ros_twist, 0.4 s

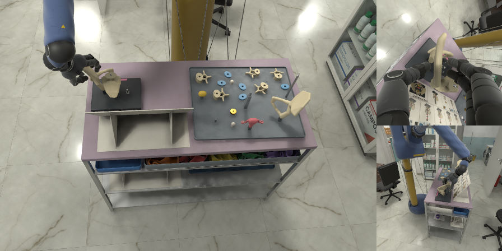R 132 -890 1084, -24 48 -85, -2 87 50, 38, tips 0 -31 176, 15 29 178, -15 29 178. Base. Camera 1033 -1204 2159, -34 38 -86, 66 75 6

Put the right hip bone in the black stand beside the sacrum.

twist: {linear: {x: 0.011, y: -0.021, z: 0.029}, angular: {x: 0.00, y: 0.00, z: 0.00}}
gripper: {position: 0.040}
thumb: {thumb_x: 0.000, thumb_y: 0.003, thumb_z: 0.000}
index: {index_x: 0.000, index_y: 0.000, index_z: 0.000}
middle: {middle_x: 0.000, middle_y: 0.000, middle_z: 0.000}
cmd_vel: {linear: {x: 0.000, y: 0.000}, angular: {z: 0.000}}
